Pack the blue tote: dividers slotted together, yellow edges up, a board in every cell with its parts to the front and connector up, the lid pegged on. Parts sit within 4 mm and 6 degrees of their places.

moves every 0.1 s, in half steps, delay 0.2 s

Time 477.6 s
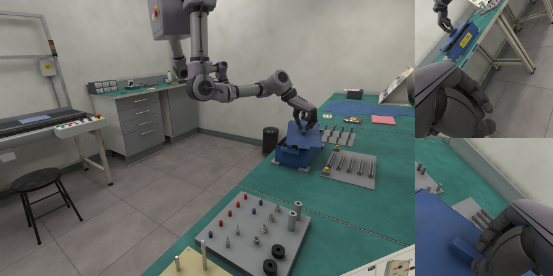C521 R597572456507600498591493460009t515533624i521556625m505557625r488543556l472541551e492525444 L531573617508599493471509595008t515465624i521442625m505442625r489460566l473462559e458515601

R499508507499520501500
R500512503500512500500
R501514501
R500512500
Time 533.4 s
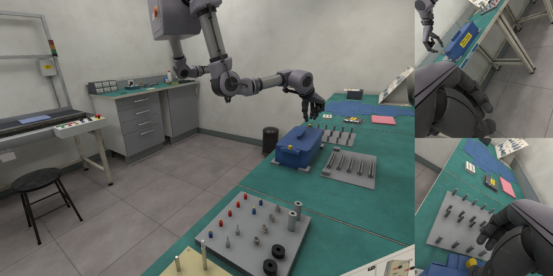C521 R617572487507600501582493556031t515524624i523570625m505570625r489540566l473537559e516524453 L531573617508599493471509595008t515465624i521442625m505442625r489460566l473462559e458515601

R472440492502500504500t500489500i501511500m500510500
R471438489502500504500t500488500i501511500m500511500
R473444488t500488500i501511500m500511500
R474450489500500503500t500488500i501511500m500511500
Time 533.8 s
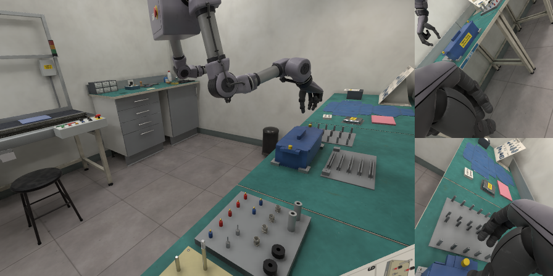C521 R612560485506600502583495556047t515516624i523578625m505578625r489540566l473537559e513525450 L531573617508599493471509595008t515465624i521442625m505442625r489460566l473462559e458515601

R481464493t500488500i501511500m500511500
R489478497500500503500t500488500i501511500m500511500
R494490500t500489499i501509500m500512500
Rt500490499i501506500m500511500
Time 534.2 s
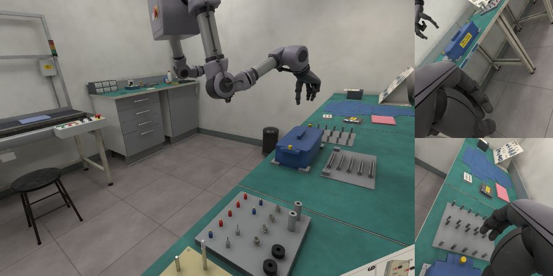C521 R607549483504600502583496556076t515502624i525592625m505592625r489540566l473537559e511525446 L531573617508599493471509595008t515465624i521442625m505442625r489460566l473462559e458515601

Ri500505500
Ri500504499
hold
hold
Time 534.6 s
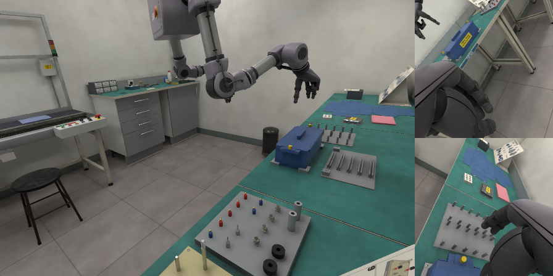C521 R606548483503600502583496556096t515488623i526603625m505605625r489540566l473537559e511525446 L531573617508599493471509595008t515465624i521442625m505442625r489460566l473462559e458515601

hold
hold
hold
hold
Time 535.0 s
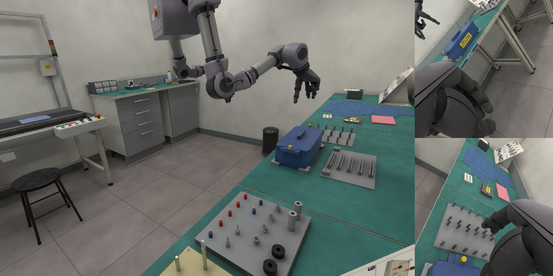C521 R606548483503600502583496556096t515488623i526603625m505606625r489540566l473537559e511525446 L531573617508599493471509595008t515465624i521442625m505442625r489460566l473462559e458515601

hold
hold
hold
hold
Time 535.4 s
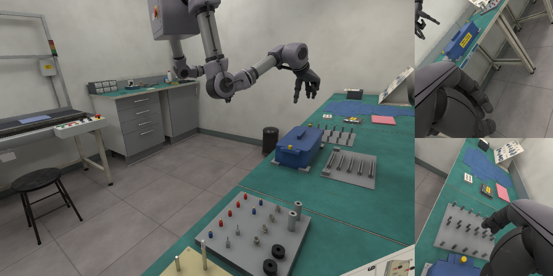C521 R606548483503600502583496556096t515488623i526603625m505606625r489540566l473537559e511525446 L531573617508599493471509595008t515465624i521442625m505442625r489460566l473462559e458515601

done
